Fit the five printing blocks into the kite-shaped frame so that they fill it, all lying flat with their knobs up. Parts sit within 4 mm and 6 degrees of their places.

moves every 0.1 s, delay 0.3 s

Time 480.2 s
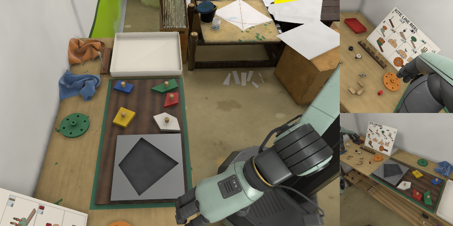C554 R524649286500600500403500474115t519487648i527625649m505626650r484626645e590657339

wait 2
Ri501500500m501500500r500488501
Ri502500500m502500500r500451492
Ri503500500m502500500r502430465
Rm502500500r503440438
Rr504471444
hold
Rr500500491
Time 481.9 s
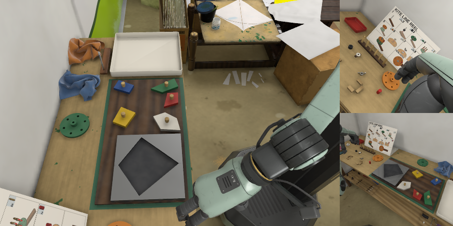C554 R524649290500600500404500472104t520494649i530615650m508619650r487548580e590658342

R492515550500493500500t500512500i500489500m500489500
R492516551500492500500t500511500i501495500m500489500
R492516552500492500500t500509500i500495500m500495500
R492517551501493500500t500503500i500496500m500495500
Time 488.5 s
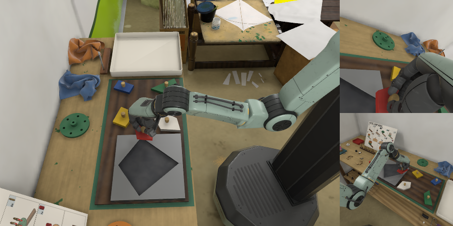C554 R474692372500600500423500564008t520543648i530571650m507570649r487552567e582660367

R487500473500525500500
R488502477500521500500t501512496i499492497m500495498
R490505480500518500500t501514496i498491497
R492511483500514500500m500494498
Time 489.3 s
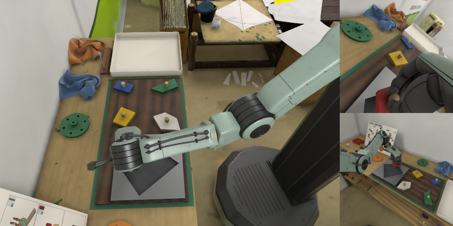C554 R462695348500600501486499599007t520544648i530571649m508569649r487552567e552636347

Rt501507498i499494498m500498499
Rt501505499i499495499
R501502499501499500500t500504499m500499500
R503506499502496500500i499496499
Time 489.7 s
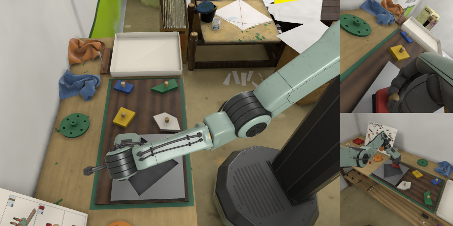C554 R461700347500600500491500600007t520544648i531571649m508569649r487552567e549632346

R504509499502496500500
R502510500t501504499i499497499m501499500r500500501
R499508500t501503499m501500499r500499502
R496506500t501502499r500499503
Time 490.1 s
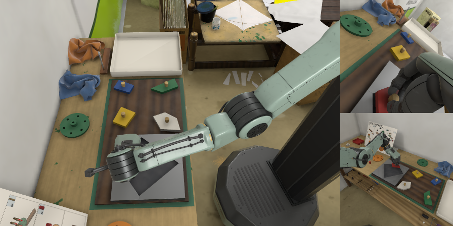C554 R462701346500600501489499599009t519543648i531571650m508570649r487552567e550633346

R496503500i499498499
Rt501504499i499497499m500499500r500499502
R499500500t501508498i499496498m500497499
Rt502512497i499494498m499495499r500500499
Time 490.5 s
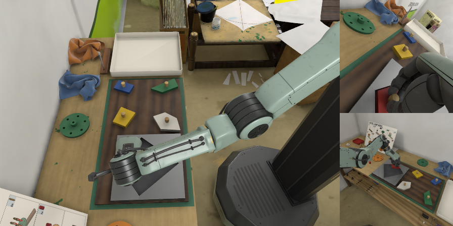C554 R462705346500600502487498599009t520542648i531571650m508571649r487551569e549633345

Rr500501498
Rt501505498i500497499m500498499r500501499
Rt500499500i500499500m501501500r500499501
R500499500t500498500i500501500
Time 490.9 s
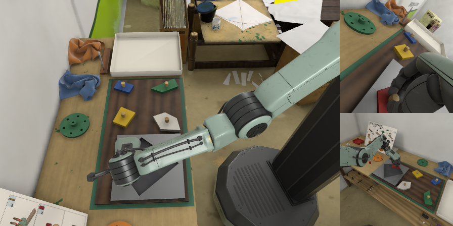C554 R461705346500600502487498599009t520543648i530571649m508570649r487550570e548632345

Rm500502500
R500497500t500499500i500501500
R500494500t500499500i500501500m500502500
R501488502500498500500t500495500i500505500m500505500r500500501
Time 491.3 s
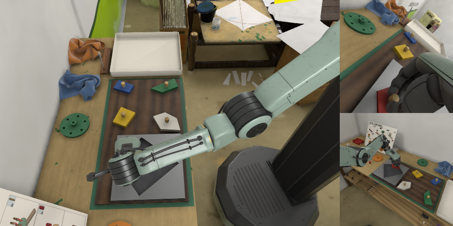C554 R461705346500600502487498599012t520541648i531572650m509571649r487550570e548632345

R502482507500495500500t500491500i500509500m500509500r500499505
R505483514500491500500t500488500i500512500m500511500r500499507
R507489521499488500500t500489500i500510500m500510500r500499506
R509494525500485499500r500500504
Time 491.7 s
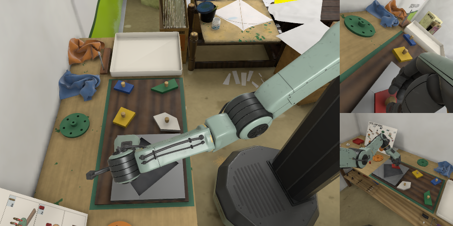C554 R461701347499600502485498599018t520538648i531575650m508575649r487549571e550633346

R510497530500482500500
R512499534500479500500r500500502
R514501540500476500500
R516500545500473500500
